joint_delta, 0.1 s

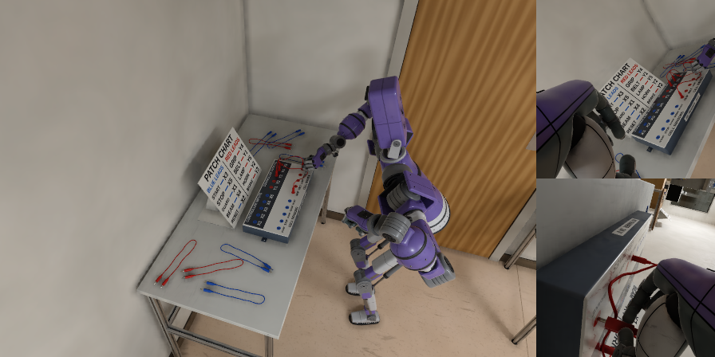R joints 128 99 -144 130 97 12 -110, 423 -282 86, 91 -11 -40, 12 99 -1, 1, tips 17 34 106, 19 55 109, 7 45 64, -10 43 57. L joints 142 102 -65 105 135 -96 -28, 285 381 419, 16 -21 -96, -59 76 -27, 11, tips 17 -28 107, 17 -66 108, 7 -44 74, -10 -40 66. Torso joints 438. Base. Camera 536 1220 1466, 3 -71 -70, -100 -3 -1

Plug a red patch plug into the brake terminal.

R500499499499499501501499t502509496i502490494m500500500r500500499 L500500500500500500500500t499499500i500500500m500500500r500499500 B500500500
